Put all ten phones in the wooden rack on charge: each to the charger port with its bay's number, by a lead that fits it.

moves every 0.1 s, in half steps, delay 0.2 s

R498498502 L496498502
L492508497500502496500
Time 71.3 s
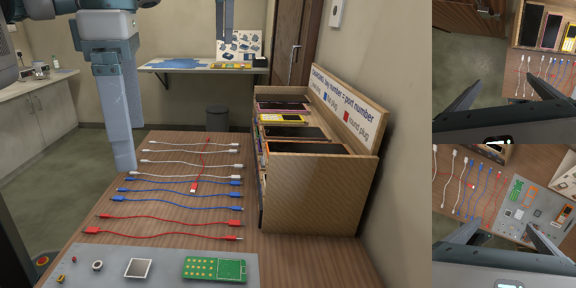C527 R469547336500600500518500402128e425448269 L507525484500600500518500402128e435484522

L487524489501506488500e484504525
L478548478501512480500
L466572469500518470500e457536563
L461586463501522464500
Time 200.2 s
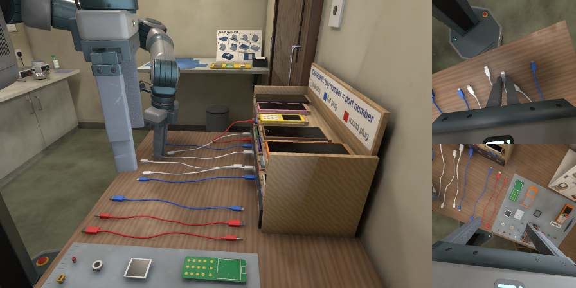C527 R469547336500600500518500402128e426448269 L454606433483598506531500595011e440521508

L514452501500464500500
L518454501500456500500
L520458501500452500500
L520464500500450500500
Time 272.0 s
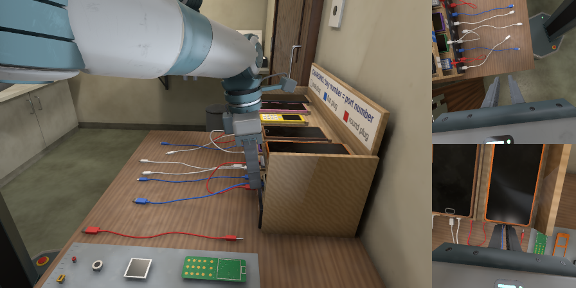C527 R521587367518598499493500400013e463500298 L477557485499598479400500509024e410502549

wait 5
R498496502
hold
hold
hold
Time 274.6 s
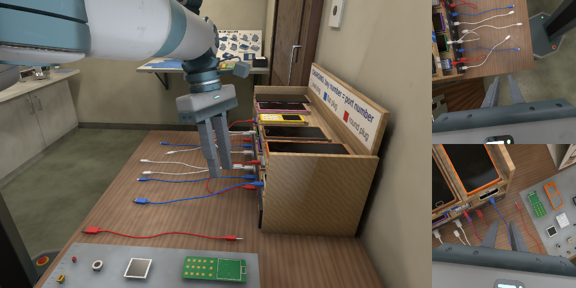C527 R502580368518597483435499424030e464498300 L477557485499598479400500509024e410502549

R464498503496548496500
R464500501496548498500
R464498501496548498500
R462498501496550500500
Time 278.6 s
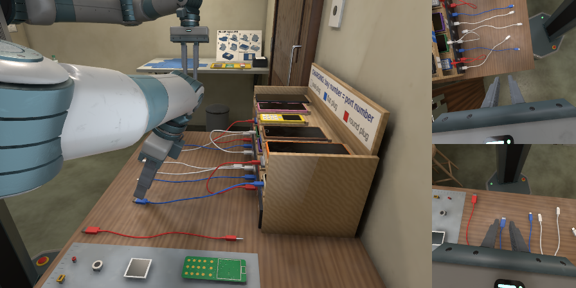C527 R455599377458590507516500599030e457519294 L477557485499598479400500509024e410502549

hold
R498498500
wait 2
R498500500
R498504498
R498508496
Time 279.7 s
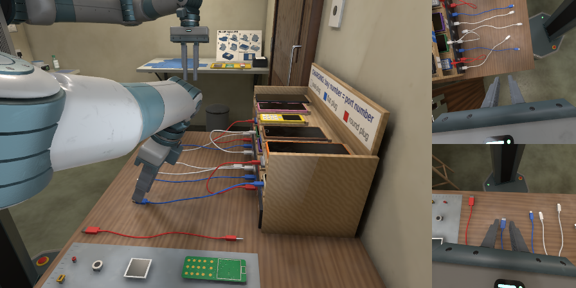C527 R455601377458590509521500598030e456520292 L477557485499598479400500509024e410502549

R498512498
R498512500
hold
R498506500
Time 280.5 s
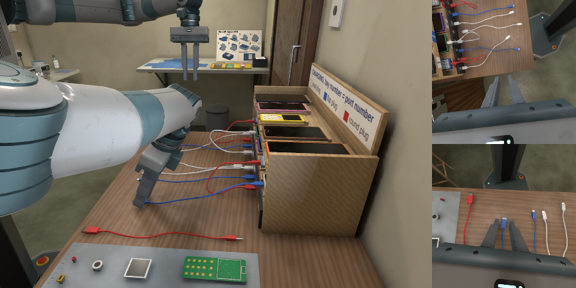C527 R455605376458591508520500598030e456522292 L477557485499598479400500509024e410502549

hold
R500502500
hold
R498502500
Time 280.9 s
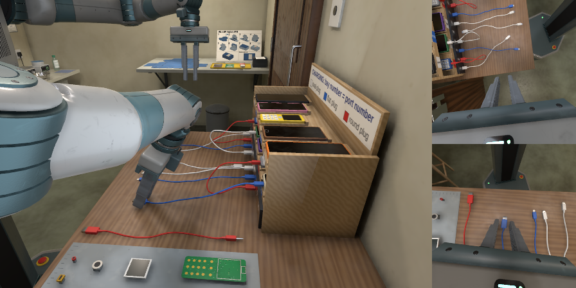C527 R455605376459591508520500598030e456522292 L477557485499598479400500509024e410502549

hold
hold
R496502500
hold
R498498500
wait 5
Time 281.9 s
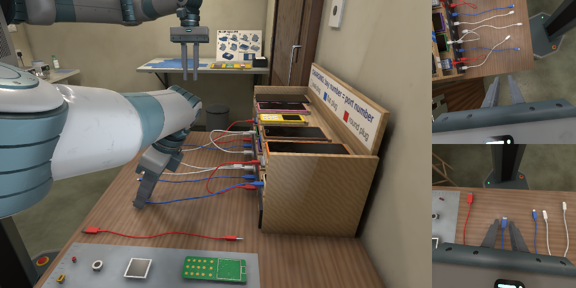C527 R455606376459591508520500598030e456523293 L477557485499598479400500509024e410502549

R498498500500500500470
hold
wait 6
R502484498502492500500
R506472494502482500500
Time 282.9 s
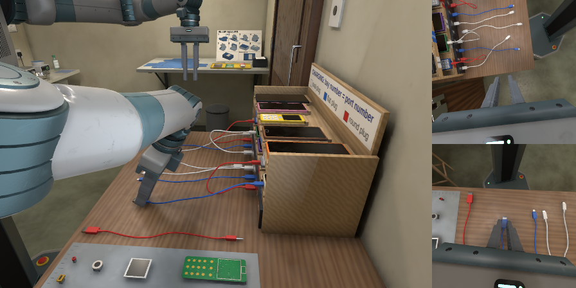C527 R455606376458591508520500598015e456523293 L477557485499598479400500509024e410502549

R509464491502470500500
R511466487500460502500
R509470483498454502500
R510474479498448502500
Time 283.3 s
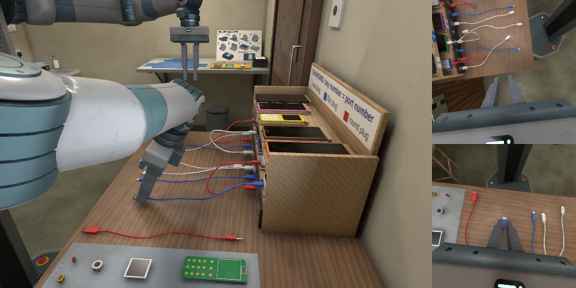C527 R456602375458591505510499599015e457521293 L477557485499598479400500509024e410502549

R510478473500448500500
R510484469500446502500
R510486469500446502500
R512488469498446502500
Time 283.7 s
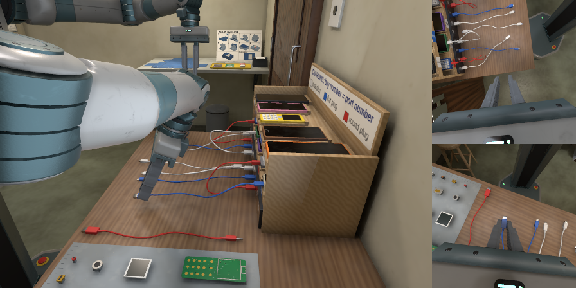C527 R458598372457590493483499599015e460518297 L477557485498598479400500509024e410502549

R514488471498446500500
R516490471498446500500
R518490471500446500500
R520490471500446500500
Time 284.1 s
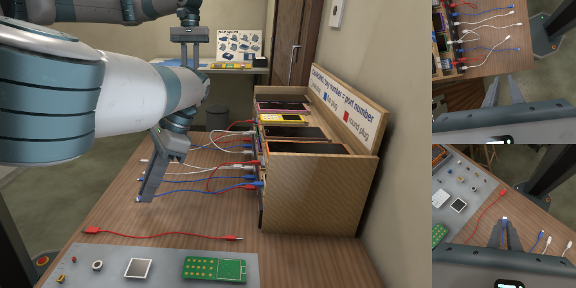C527 R460597367460590481456499590015e462517301 L477557485499598479400500509024e410502549

R522490470500448500500
R524492470500448500500
R528492470500448500500e509480511
R530492470500446500500
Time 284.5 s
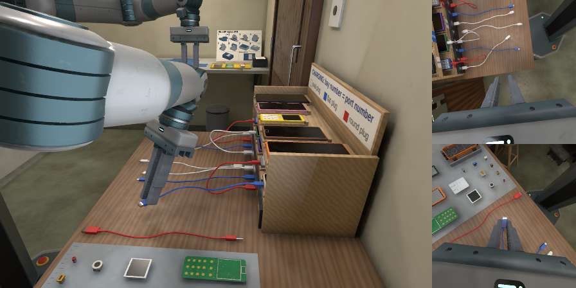C527 R463595363467590471432499573015e463515303 L477557485499598479400500509024e410502549

R532492470500446500500
R532494470500446500500
R534494472500446498500
R534496472500446498500
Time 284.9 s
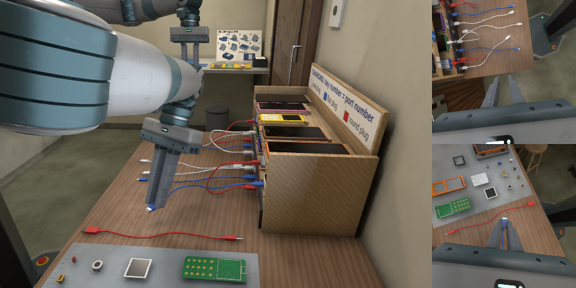C527 R468594359477590463414499551015e464512304 L477557485499598479400500509024e410502549

R534496476500446500500
R534496478498448500500
R533496482498448500500
R535498487500446500500
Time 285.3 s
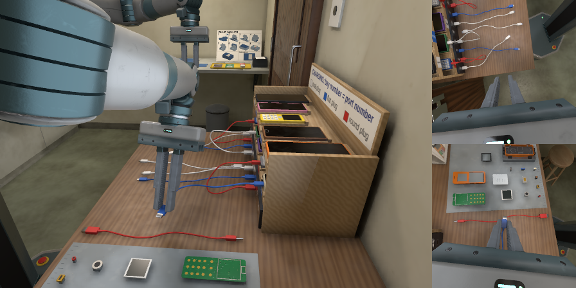C527 R473594355489590458403499524015e464510303 L477557485499598479400500509024e410502549

R535498491500446500500
R535500491500446500500
R535500493500446498500
R537500493500446498500
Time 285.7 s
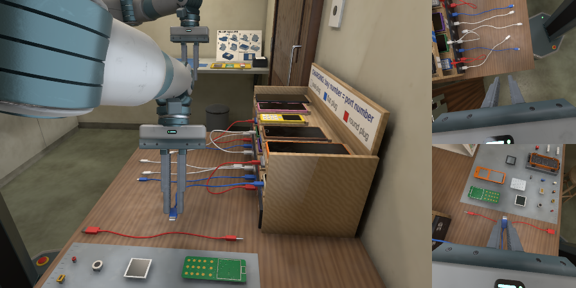C527 R479594353501590456400499496015e464508302 L477557485499598479400500509024e410502549

R536502495500446498500e497482490
R536502495500448500500
R536502497500448500500
R538502497500448500500
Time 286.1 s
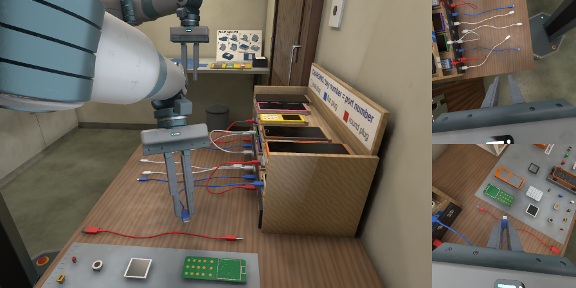C527 R485594352514590458406500467015e463506300 L477557485499598479400500509024e410502549

R538502499500446500500
R538502501500446500500
R538504505502446500500
R538504507502446500500
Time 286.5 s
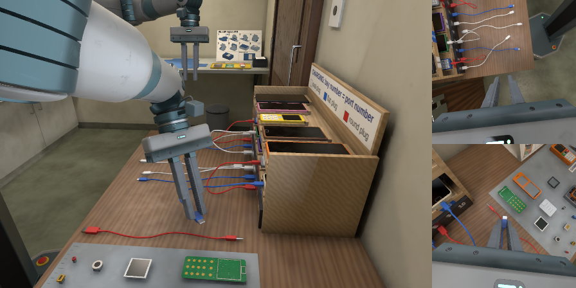C527 R491595351525590463419499442015e462503298 L477557485499598479400500509024e410502549

R539506509502446498500
R541506511500446498500
R541506515500446498500
R541506519500446500500
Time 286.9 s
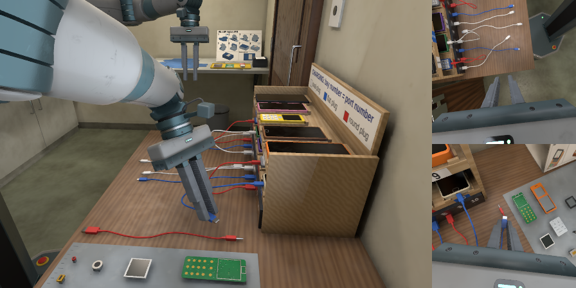C527 R497596352534590473439499421015e460502294 L477557485499598479400500509024e410502549

R542506523500446500500
R544508525500448500500e498490496
R546510526500450498500
R548512526502454498500
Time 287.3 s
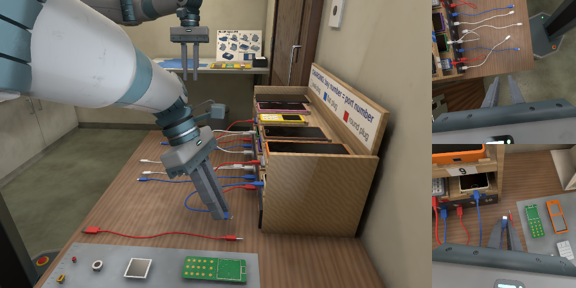C527 R504597355540590483464499407015e459501291 L477557485499598479400500509024e410502549

R546514528502462498500
R544516525502472500500
R535512521
R525506512500492500500
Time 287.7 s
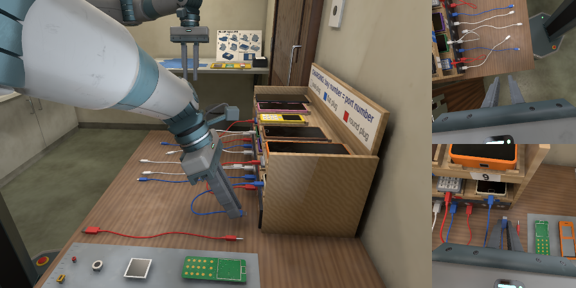C527 R512600359544590494487500401015e459500291 L477557485499598479400500509024e410502549

R516500505
R510498501
hold
hold
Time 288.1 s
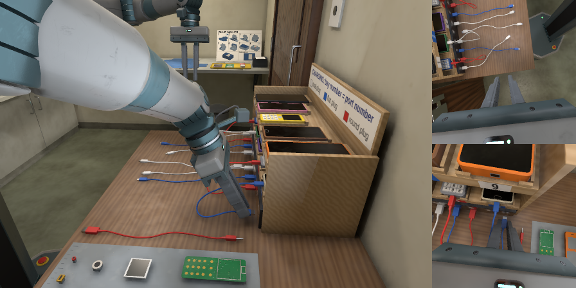C527 R516601361544590496492500400015e460500293 L477557485499598479400500509024e410502549

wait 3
R500498500
hold
R502500500
R504498500
